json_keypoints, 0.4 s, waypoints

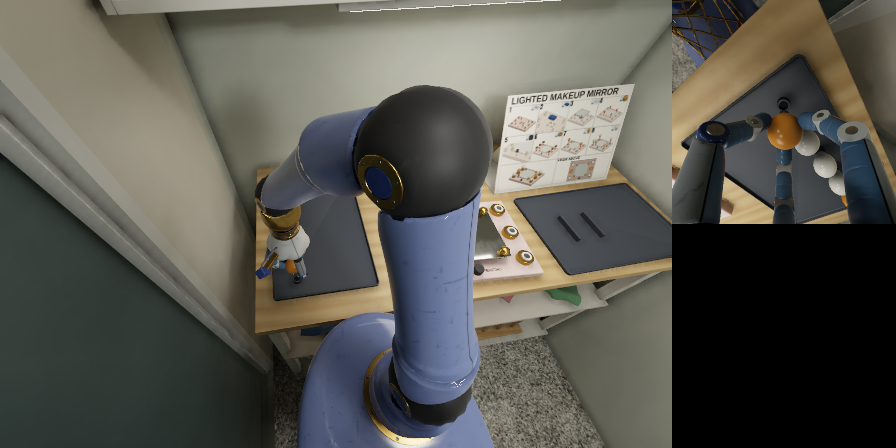R 360 195 90, 0 1 -100, 90 43 0, 33, tips 0 -23 146, 22 13 146, -22 13 146. Base. Camera 13 141 706, 59 -9 -80, -15 -99 0
{"arm": {"points": [360.2, 193.9, 209.9, 336.3, 183.2, 89.8, 384.2, 205.9, 89.9], "thumb": [0.0, -23.2, 146.3], "index": [21.5, 12.8, 146.2], "middle": [-21.8, 12.8, 145.6]}, "base": [0.0, 0.0, 0.000]}

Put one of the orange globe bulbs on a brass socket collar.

{"arm": {"points": [367.3, 109.9, 214.1, 350.9, 100.6, 94.0, 383.7, 120.9, 94.1], "thumb": [0.0, -12.3, 142.4], "index": [7.6, 3.9, 139.2], "middle": [-9.8, 5.8, 140.6]}, "base": [0.0, 0.1, 0.000]}
